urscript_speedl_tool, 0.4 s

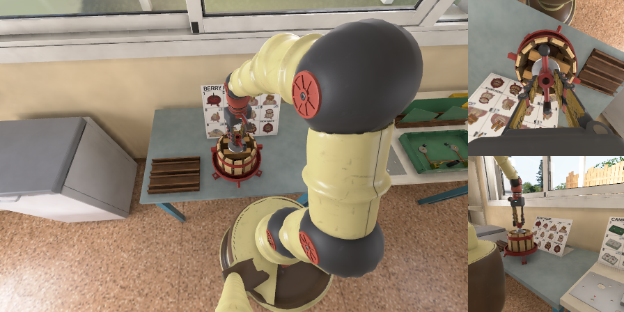R 15 682 459, 0 100 0, -88 0 -47, 36. Base. Camera 1706, 0 88 47, 100 0 0

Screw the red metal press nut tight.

speedl(in_tool([0.000, -0.001, 0.000, 0.00, 0.00, 0.00]), a=5)
rq_move(95)
set_base([0.000, 0.000, 0.000])
